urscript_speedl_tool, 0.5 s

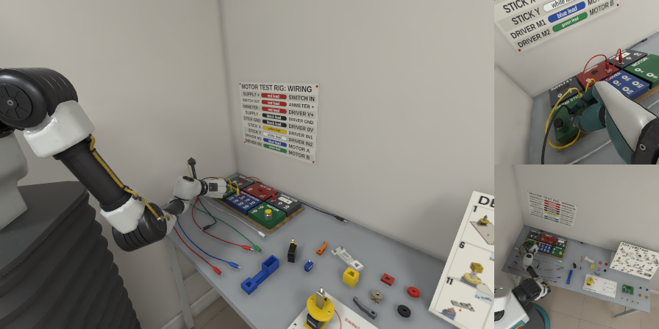R -162 517 938, -5 57 82, 100 2 5, 0, tips 15 36 124, 16 56 126, 6 45 63, -10 43 56, -22 41 51. Base. Camera 580, -3 41 91, 100 7 0

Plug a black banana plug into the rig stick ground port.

speedl(in_tool([-0.002, 0.000, 0.003, 0.00, 0.00, 0.00]), a=5)
rq_move(255)
set_thumb([0.000, 0.000, 0.000])
set_index([0.000, 0.000, 0.000])
set_middle([0.000, 0.000, 0.000])
set_ring([0.000, 0.000, 0.000])
set_little([0.000, 0.000, 0.000])
set_base([0.000, 0.000, 0.000])
